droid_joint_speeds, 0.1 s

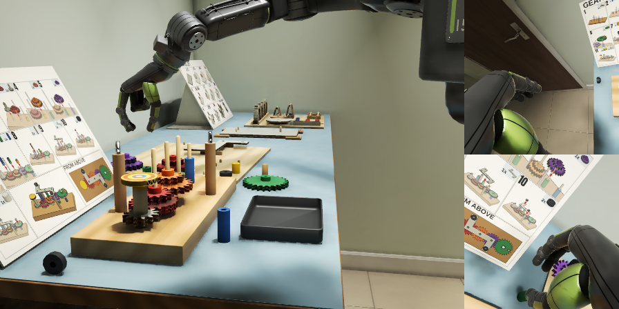R joints 103 81 -118 95 56 -53 64, 482 -534 960, 0 0 -100, 82 -57 0, 29, tips 15 24 124, 24 69 125, 7 69 125, -10 40 66, -22 39 60. L joints 108 6 -63 95 71 -116 81, 424 -45 1272, 0 0 -100, -100 0 0, 96, tips 15 12 123, 21 -106 124, 4 -106 125, -13 -107 122, -28 -104 102. Torso joints 472. Base. Camera 665 493 1108, -35 -91 -20, -93 36 0

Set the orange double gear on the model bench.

[-0.03, -0.10, 0.17, 0.61, -0.24, -0.40, 0.45, 0.69, 0.000, 0.000, 0.000, 0.000, 0.000, 0.000, 0.000, 0.000, 0.000, 0.000, 0.000, 0.000, 0.000, 0.000, 0.000, 0.00, 0.00, 0.00, 0.00, 0.00, 0.00, 0.00, 0.00, 0.000, 0.000, 0.000, 0.000, 0.000, 0.000, 0.000, 0.000, 0.000, 0.000, 0.000, 0.000, 0.000, 0.000, 0.000, 0.000, 0.000, 0.000, 0.00]
